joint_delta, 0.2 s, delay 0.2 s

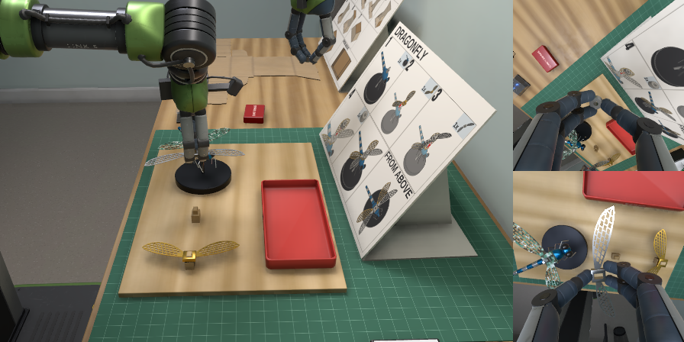R joints -4 7 79 40 -92 81, 490 -123 127, 0 1 -100, 19 -98 -1, 14, tips 0 -16 145, 12 15 147, -12 15 147. L joints -7 35 52 28 -56 134, 714 103 211, 0 0 -100, 73 -69 0, 5, tips 0 11 144, 12 -13 145, -12 -8 145. Torso joints 841. Base. Camera 569 -835 544, 3 84 -54, 100 -4 0

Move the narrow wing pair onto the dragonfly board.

R581487461497551481486t500512495i500489496m500489496 L500501499500500500496t500484493i500517492m500510495 B500500500
